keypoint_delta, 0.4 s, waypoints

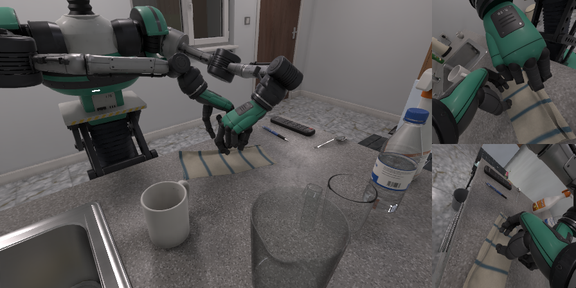R 6 306 616, 4 99 -14, 97 -1 24, 28, tips 15 25 124, 24 69 125, 6 68 125, -10 40 66, -21 39 60. L 40 313 543, -4 99 9, 97 1 26, 25, tips 15 -27 124, 24 -66 125, 6 -66 125, -10 -40 66, -21 -39 59. Camera 1282, -1 49 87, 100 2 0

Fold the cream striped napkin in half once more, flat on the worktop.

R511532499498500496506499499t499500500i500500500m500500500r500500500l500500500 L491533501501501500493500497t500500500i500500500m500500500r500500500l500500500
